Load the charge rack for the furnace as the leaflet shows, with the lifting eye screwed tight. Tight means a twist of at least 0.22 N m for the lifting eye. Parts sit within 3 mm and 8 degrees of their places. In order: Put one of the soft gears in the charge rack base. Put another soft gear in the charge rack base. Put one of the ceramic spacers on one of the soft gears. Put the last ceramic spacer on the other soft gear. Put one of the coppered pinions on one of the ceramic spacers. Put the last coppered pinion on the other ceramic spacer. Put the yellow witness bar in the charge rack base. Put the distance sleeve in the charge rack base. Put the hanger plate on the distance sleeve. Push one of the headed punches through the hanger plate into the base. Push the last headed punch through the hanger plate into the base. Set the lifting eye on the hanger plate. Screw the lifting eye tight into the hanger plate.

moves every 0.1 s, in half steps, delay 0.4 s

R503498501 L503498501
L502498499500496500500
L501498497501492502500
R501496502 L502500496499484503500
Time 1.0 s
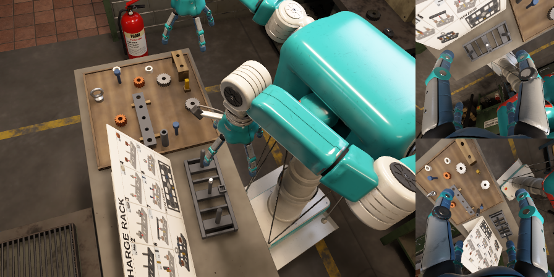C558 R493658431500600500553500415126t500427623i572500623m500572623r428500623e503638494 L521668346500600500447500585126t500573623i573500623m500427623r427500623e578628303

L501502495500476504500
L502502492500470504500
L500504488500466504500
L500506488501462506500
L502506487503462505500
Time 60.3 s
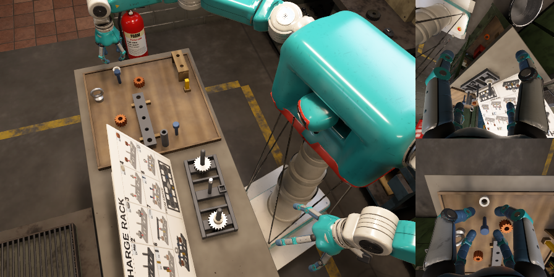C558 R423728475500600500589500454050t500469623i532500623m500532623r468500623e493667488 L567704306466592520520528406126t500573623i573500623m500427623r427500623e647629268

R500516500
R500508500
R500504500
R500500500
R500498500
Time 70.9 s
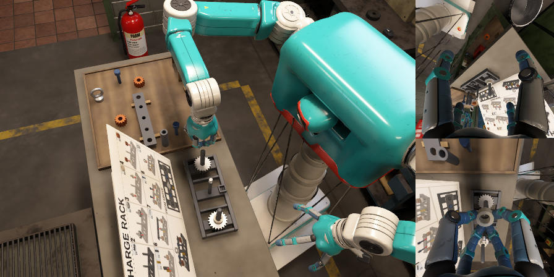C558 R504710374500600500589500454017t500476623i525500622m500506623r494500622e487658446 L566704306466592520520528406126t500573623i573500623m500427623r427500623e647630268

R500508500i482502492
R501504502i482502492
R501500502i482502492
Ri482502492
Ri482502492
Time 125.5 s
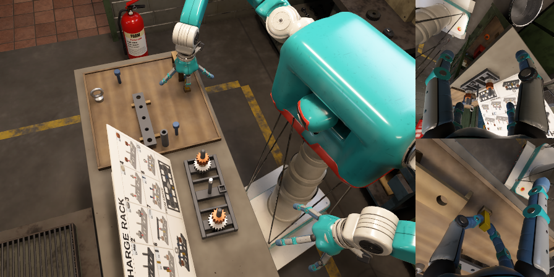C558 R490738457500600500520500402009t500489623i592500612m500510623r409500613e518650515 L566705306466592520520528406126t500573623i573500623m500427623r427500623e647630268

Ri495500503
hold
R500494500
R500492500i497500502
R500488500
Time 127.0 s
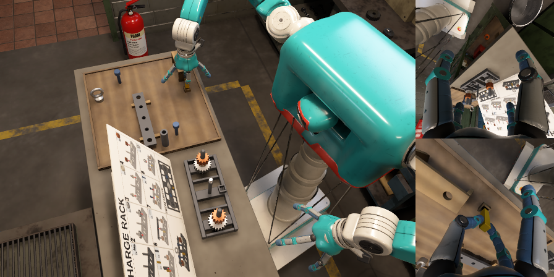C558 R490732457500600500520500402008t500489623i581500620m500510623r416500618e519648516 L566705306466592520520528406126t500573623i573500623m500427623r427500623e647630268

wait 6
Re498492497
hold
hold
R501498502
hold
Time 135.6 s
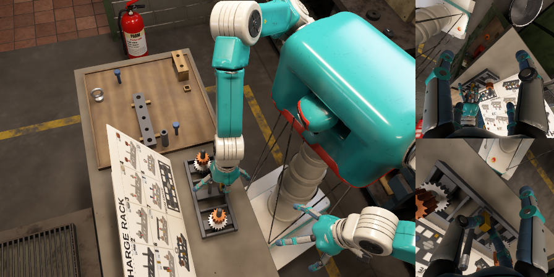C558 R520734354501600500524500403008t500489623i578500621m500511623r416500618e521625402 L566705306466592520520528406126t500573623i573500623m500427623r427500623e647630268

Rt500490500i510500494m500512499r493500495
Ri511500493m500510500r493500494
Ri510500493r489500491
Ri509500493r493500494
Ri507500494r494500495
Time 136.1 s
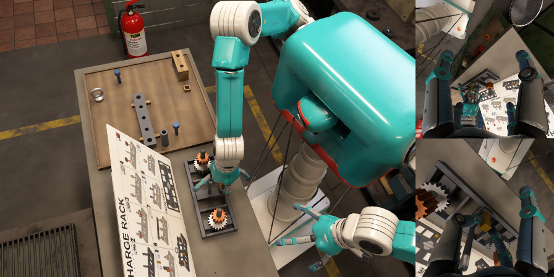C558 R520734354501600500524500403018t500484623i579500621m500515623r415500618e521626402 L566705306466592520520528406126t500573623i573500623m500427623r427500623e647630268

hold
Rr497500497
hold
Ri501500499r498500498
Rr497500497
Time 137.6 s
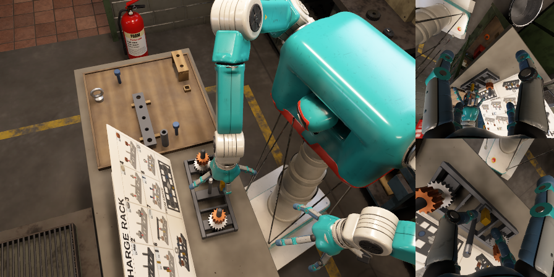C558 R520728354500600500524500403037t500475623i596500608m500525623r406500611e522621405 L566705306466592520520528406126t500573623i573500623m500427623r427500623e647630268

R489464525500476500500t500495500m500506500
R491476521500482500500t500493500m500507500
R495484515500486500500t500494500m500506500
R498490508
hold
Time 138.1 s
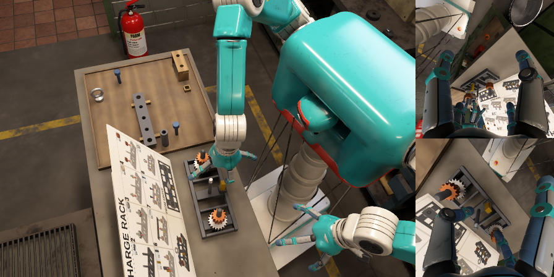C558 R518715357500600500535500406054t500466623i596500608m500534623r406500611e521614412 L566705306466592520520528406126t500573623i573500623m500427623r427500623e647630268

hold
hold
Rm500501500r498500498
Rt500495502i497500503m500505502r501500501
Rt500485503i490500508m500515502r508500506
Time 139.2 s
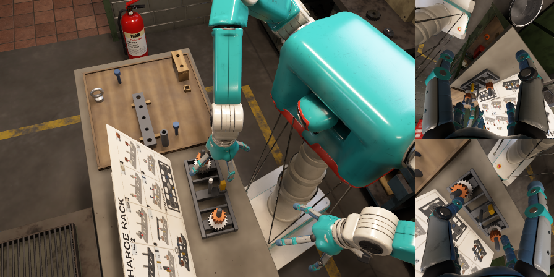C558 R517711360500600500545500411113t500437626i582500619m500564625r420500620e520612417 L566705306466592520520528406126t500573623i573500623m500427623r427500623e647630268

R499496503500498500500t500504500i495500500m500497499r505500500
R493496508500494500500t500506500i495500500m500496499
R488496519500490500500t500509500i491500500m500492499r508500500e483502519
R478496529500484500500t500506501i498500501m500498501r502500501
R469496539500478500500t500505501i491500502m500491502r510500502
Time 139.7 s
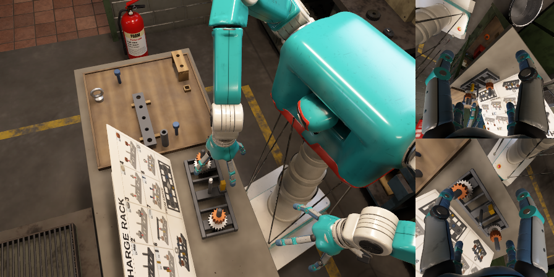C558 R517711360500600500545500411126t500427623i573500623m500572624r427500623e520612417 L566705306466592520520528406126t500573623i573500623m500427623r427500623e647630268

R460494546500474500500t500503500i494500500m500493500r506500500
R453492555500470500500t500508499i491500499m500490499r509500499
R452488558498470501500t500508500i492500499m500492499r508500499
R453488559500468500500t500507499i491500499m500490499r509500499
R456492556501468502500t500506500i489500500m500489500r511500500
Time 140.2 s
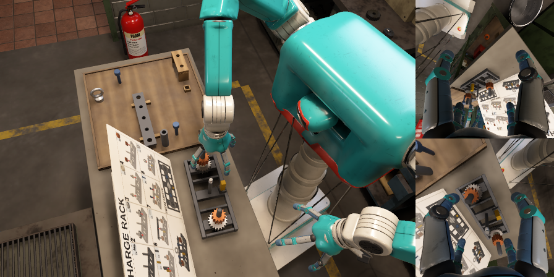C558 R510711369500600500559500419109t500438624i561500625m500561624r439500625e513613426 L566705306466592520520528406126t500573623i573500623m500427623r427500623e647630268

R454496552501468502500t500506500i489500500m500488500r511500500e471518561
R455498549500470500500t500507500i488500500m500488500r512500500
R454500545500470500500t500507500i488500500m500488500r512500500e471528558
R456498539500468500500t500507500i488500500m500488500r512500500
R455498533500468500500t500508500i488500500m500488500r512500500
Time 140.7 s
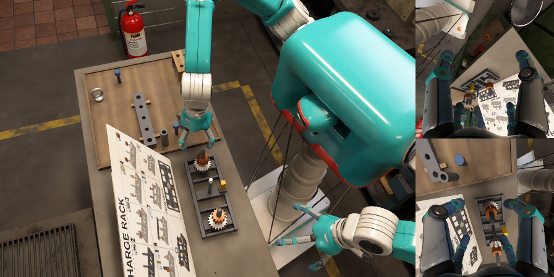C558 R498710382499600500578500438086t500448623i549500623m500548623r451500623e507613439 L566705306466592520520528406126t500573623i573500623m500427623r427500623e647630268

R453498527501468502500t500512500i493500500m500495500r508500500
R451500524501470502500t500512500i494500500m500495500r506500500
R452506521500472500500t500512500i496500500m500497500r504500500
R457512518500474500500t500503499i491500498m500490498r509500498
R470524513500480500500t500503500i498500500m500498500r502500500
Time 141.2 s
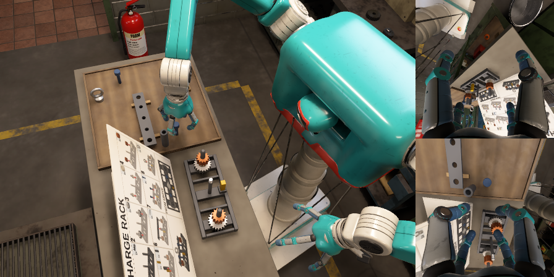C558 R484710394500600500594500466055t500462623i531500623m500530623r469500623e500621455 L566705306466592520520528406126t500573623i573500623m500427623r427500623e647630268

R482534506500488500500t500505499i493500498m500494498r507500498
R491536501t500511497i488500496m500489496r512500496
R497528499t500501500i502500500m500503500r498500500
R502518499m500506502
R503512501
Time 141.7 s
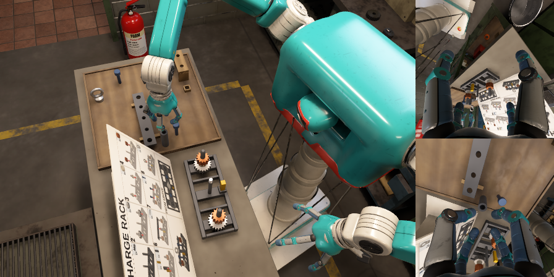C558 R475715397500600500599500485040t500471623i525500623m500524623r475500623e497626458 L566705306466592520520528406126t500573623i573500623m500427623r427500623e647630268

R501508502
R500504500i502500501r498500501
hold
hold
hold
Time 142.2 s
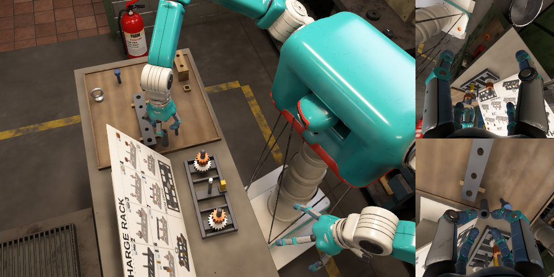C558 R474722397500600500599500486039t500474623i526500623m500526623r475500623e494631456 L566705306466592520520528406126t500573623i573500623m500427623r427500623e647630268

R501498502
R500502500t500501500i498500499m500498499r502500499
R500508500i499500500m500499500r501500500
R500512500i499500500
R501518502
R501520502i499500500m500499500r501500500
R500522500
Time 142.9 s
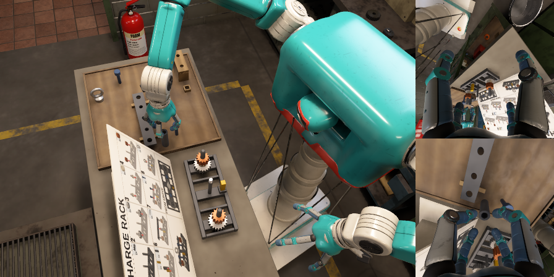C558 R474723397500600500599500486040t500474623i527500623m500527623r474500623e494631455 L566705306466592520520528406126t500573623i573500623m500427623r427500623e647630268

R499522498
R499518498
R498512501i499500500m500499500r501500500
R500508500t500501500
R502504499
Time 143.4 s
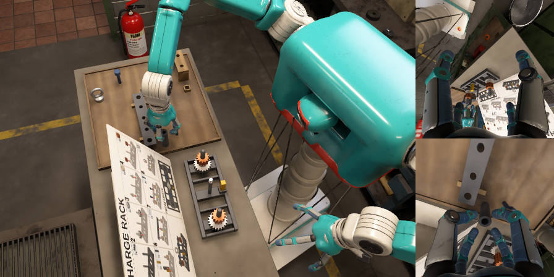C558 R473729397500600500599500486038t500474623i525500623m500525623r475500623e492635453 L566705306466592520520528406126t500573623i573500623m500427623r427500623e647630268

R503500498
hold
hold
R501496502
Ri499500500m500499500r501500500
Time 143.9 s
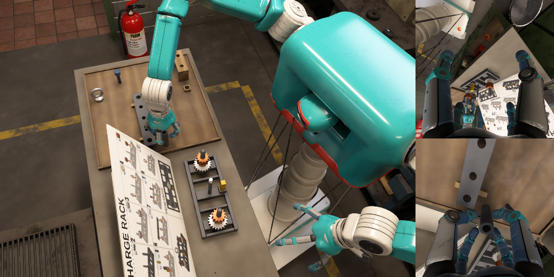C558 R473733396500600500599500486036t500475623i524500623m500524623r476500623e492636452 L566705306466592520520528406126t500573623i573500623m500427623r427500623e647630268

R504496502t500504499i494500498m500494498r506500498
R506496506t500499500i499500500m500499500r501500500
R505496504t500500501i501500500r499500500
Rt500499501
hold
Rm500501500
hold
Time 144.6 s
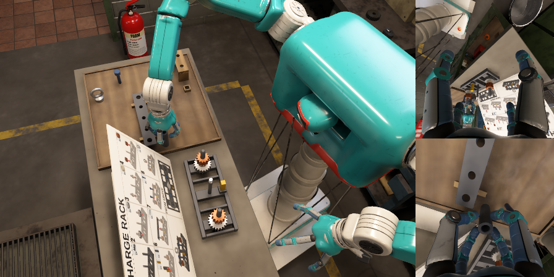C558 R474733397500600500599500486031t500477622i521500622m500521622r479500622e492636452 L566705306466592520520528406126t500573623i573500623m500427623r427500623e647630268

hold
Rt500506499i496500500m500495500r504500500
Rm500496500
Rt500505500i496500500m500495500r504500500
Rt500504500i496500500m500495500r505500500
Rt500504500i496500500m500495500
Rt500499500i496500500m500495500r505500500
Ri495500500m500500499r505500500
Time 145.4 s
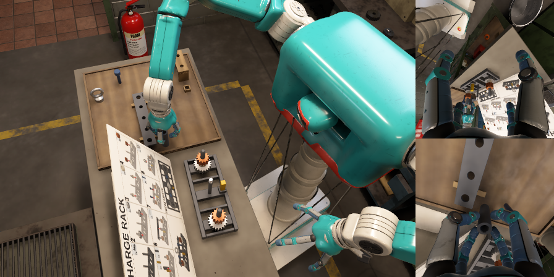C558 R474733397500600500599500486026t500481623i521500623m500520623r479500623e492636452 L566705306466592520520528406126t500573623i573500623m500427623r427500623e647630268

Rt500502499i499500499m500498499r501500499
Rt500510496i489500494m500488494r511500494
Rt500516492i480500488m500479488r520500488
Rt500518490i475500485m500474484r525500484
Rr524500485
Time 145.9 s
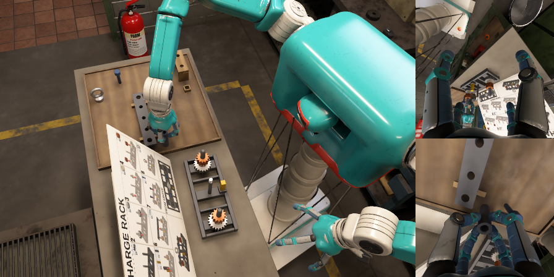C558 R474733397500600500599500486022t500481623i518500623m500517624r483500624e492636452 L566705306466592520520528406126t500573623i573500623m500427623r427500623e647630268

hold
Ri477500486r523500486
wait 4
R501484502
R501472502
R501456502501502502500
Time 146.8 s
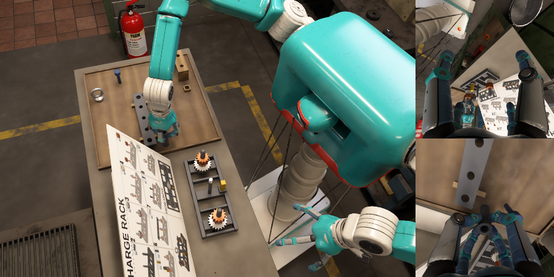C558 R474733397500600500599500486018t500484622i516500622m500515622r485500622e492636452 L566705306466592520520528406126t500573623i573500623m500427623r427500623e647630268

R504440502501504502500
R503424501500506500500
R502418499500506500500e521462516
R502414499500506500500
R504418500500506500500
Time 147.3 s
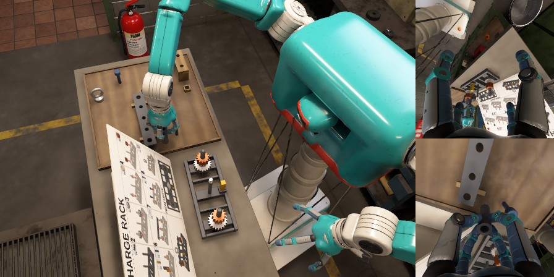C558 R474725397499600500599501485018t500484622i516500622m500515622r485500622e494632455 L566705306466592520520528406126t500573623i573500623m500427623r427500623e647630268

R515420489500508500500
R525430476500510500500
R537444460500512500500
R545460451500514500500
R549478444500514500500
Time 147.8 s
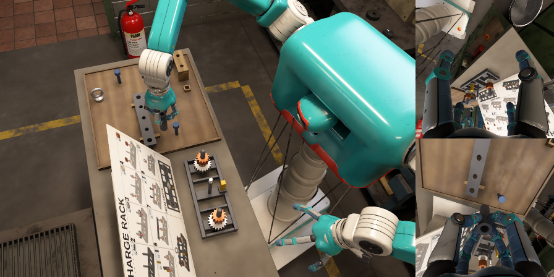C558 R474706397499600500598501480018t500484622i516500622m500515622r485500622e498624459 L566705306466592520520528406126t500573623i573500623m500427623r427500623e647630268

R549490441500512500500
R552496438500512500500e515486438
R553496437500512500500
R553496437500512500500
R553498437500512500500t500518490i478501487
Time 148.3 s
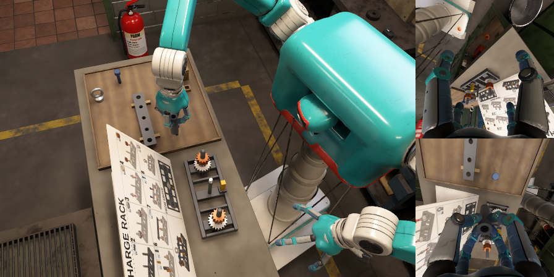C558 R486696383499600500595501467018t500484622i516500622m500515622r485500622e503617449 L566705306466592520520528406126t500573623i573500623m500427623r427500623e647630268

R550496439498512501500
R549496441498512501500
R548496447499510498500
R544498452499510498500
R535506461500508500500
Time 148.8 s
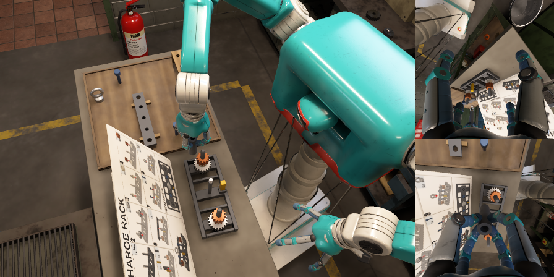C558 R500697366499600500590501457018t500484622i516500622m500515622r485500622e508615432 L566705306466592520520528406126t500573623i573500623m500427623r427500623e647630268

R527512471500506500500
R515516482498504501500
R508518491
R504516495i478501487m500475484r522501487
R503512498
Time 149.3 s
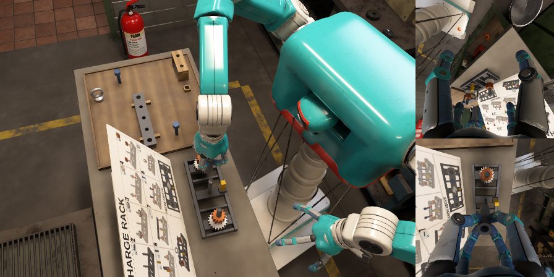C558 R510699354500600501586501449018t500484622i516500622m500515622r485500622e513617420 L566705306466592520520528406126t500573623i573500623m500427623r427500623e647630268

R502506499
R503502501
hold
hold
hold
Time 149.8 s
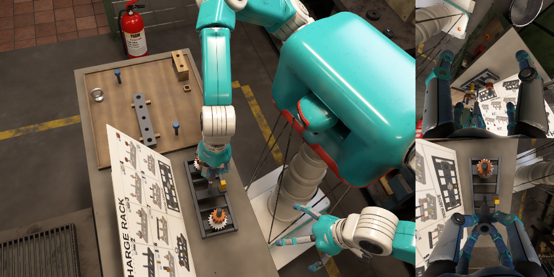C558 R511703352499600500586501449018t500484622i516500622m500515622r485500622e513619418 L566705306466592520520528406126t500573623i573500623m500427623r427500623e647630268

R501496502
R499498503
R499502503
R499504503t500518489i478501487r522501487
R501506502i478501487r522501487
R501506502i478501487r522501487
R501506502i478501487r522501487
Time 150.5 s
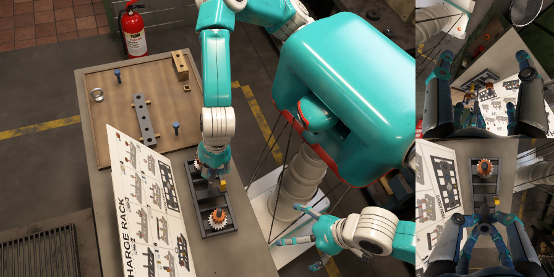C558 R511704352499600500586500449018t500484622i516500622m500515622r485500622e513619417 L566705306466592520520528406126t500573623i573500623m500427623r427500623e647630268

R501508502i478501487r522501487
R500508500i478501487m500474483r522501487
R500506500i478501487r522501487
R501506502i478501488r522501487
R503506501i478501488r522501487
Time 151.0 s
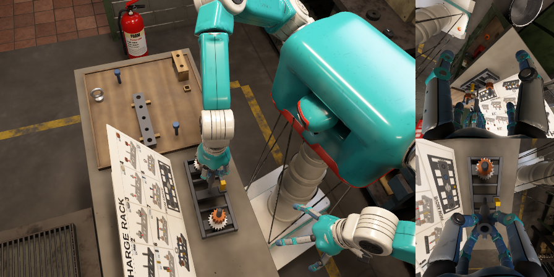C558 R511707352499600500586500449018t500484622i516500622m500515622r485500622e512620417 L566705306466592520520528406126t500573623i573500623m500427623r427500623e647630268

R503508501i478501488r522501487
R500508500i478502487r522502487
R500506500i478502487r522502487
R502506499i478502487r522502487
R503506501i478502487r522502487
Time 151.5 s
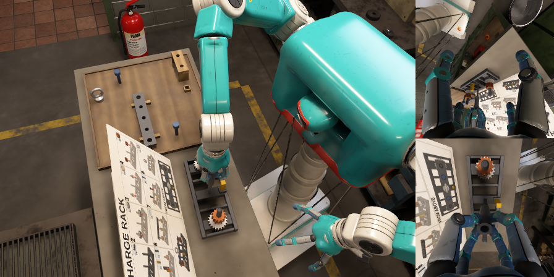C558 R511711352499600500586500449018t500484622i516500622m500515622r485500622e512622415 L566705306466592520520528406126t500573623i573500623m500427623r427500623e647630268

R501508502i478502487r522502487
R501508502i478502487r522502487
R501506502i478502487r522502487
R500506500i478502488r522502488
R500506500i478502488r522502488
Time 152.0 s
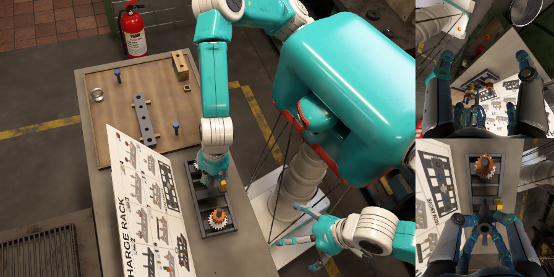C558 R511714352499600500586500449018t500484622i516500622m500515622r485500622e511623415 L566705306466592520520528406126t500573623i573500623m500427623r427500623e647630268

R501504502i478502488r522502488
Ri478502487r522502487
Ri478502487r522502487
Ri478502487r522502487
Ri478502487r522502487
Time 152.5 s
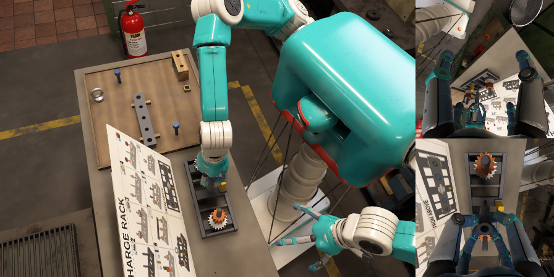C558 R511717352499600500586500449018t500484622i516500623m500515622r485500623e511625414 L566705306466592520520528406126t500573623i573500623m500427623r427500623e647630268

Ri478502487r522502487
R501496502i478502487r522502487
R503498501i478502487r522502487
R503502501i478502487r522502487
R503506501i478502487r522502487
R501506502t500519489i478502487r522502487
R502506503i478502487r522502487
R501506502i478502487r522502487
R501506502i478502487r522502487
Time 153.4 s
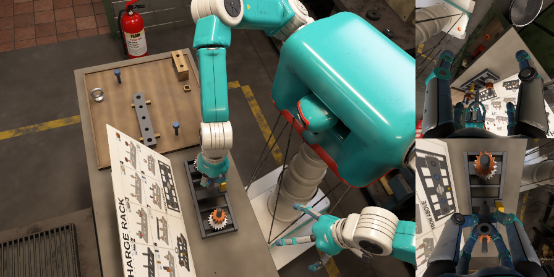C558 R511718352499600500586501449018t500484622i516500623m500515622r485500623e511625413 L566705306466592520520528406126t500573623i573500623m500427623r427500623e647630268

R501508502i478502487r522502487
R504508502i478502487r522502487
R504508502i478502487r522502487
R504508502i479502488r522502488
R503508501i479503488r522503488
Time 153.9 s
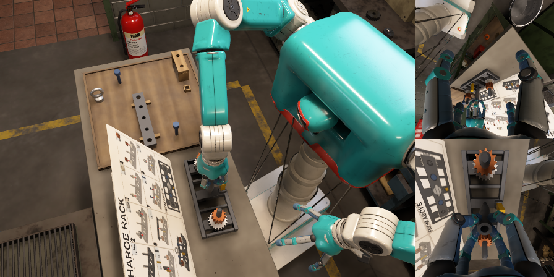C558 R511721352499600500586500449018t500484622i516500623m500515622r485500623e510627412 L566705306466592520520528406126t500573623i573500623m500427623r427500623e647630268

R503506501i479503488r522503488
R501506502i479503488m499474483r522503487
R501506502i479503488m499474483r522503487
R501508502i479503488m499474483r522503487
R501506502i479503488m499474483r522503487
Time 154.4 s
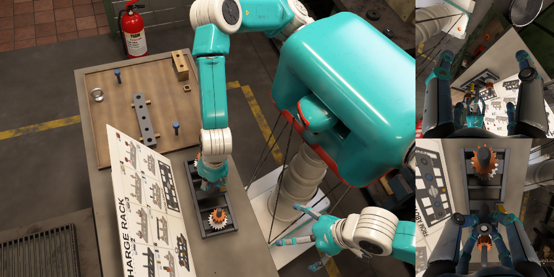C558 R511724352499600500586501449018t500484622i516500623m500515622r485500623e510629411 L566705306466592520520528406126t500573623i573500623m500427623r427500623e647630268

R502506503i479503488m499474483r522503487
R502506503i479503488m499474483r522503487
R502506503i479503488m499474483r522503487
R502508503i479503488m499474483r522503487
R501506502i479503488m499474483r522503487
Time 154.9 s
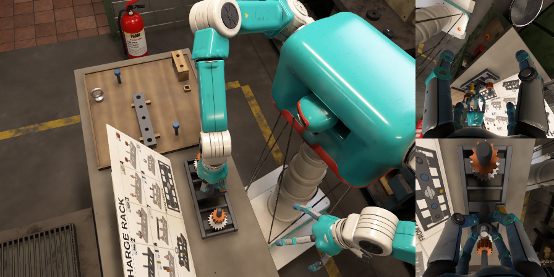C558 R511727352499600500586501449018t500484622i516500623m500515622r485500623e510630410 L566705306466592520520528406126t500573623i573500623m500427623r427500623e647630268

R501504502i479503488m499474483r522503487
R501496502i479503488m499474483r522503487
Ri479503488m499474483r522503488
Ri479503488m499474483r522503487
Ri479503488m499474483r521503488
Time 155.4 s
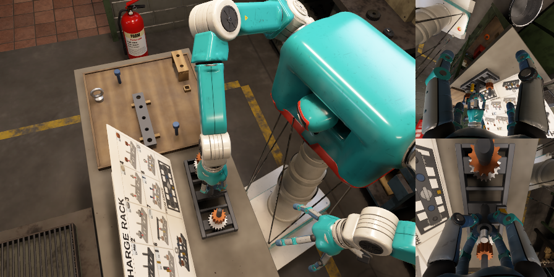C558 R511729352499600500586500449018t500484622i516500622m500515622r485500623e510631410 L566705306466592520520528406126t500573623i573500623m500427623r427500623e647630268

Ri479503488m499474483r522503487
Ri479503488m499474483r522503487
Rt500513494i486502493m499482490r515502493
Rt500503499i496501499m500495498r504501499
Rt500499500i501500500m500501500r499500500
Rt500498500i502500500m500502500r498500500
Rt500497499i503500499m500503499r497500499
Rt500495500i505500500m500505500r494500500
R503496501t500492500i508500500m500510500r491500500
Rm500508500
Rm500505500
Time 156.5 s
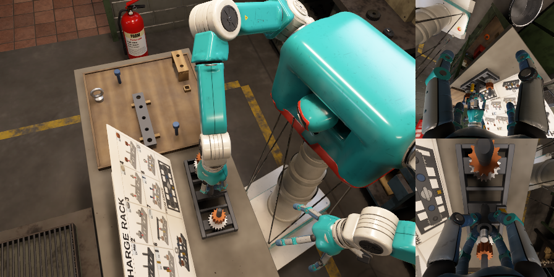C558 R511729352499600500586501449023t500482623i518500623m500518623r482500623e510631410 L566705306466592520520528406126t500573623i573500623m500427623r427500623e647630268

Rr498500500
hold
hold
hold
hold
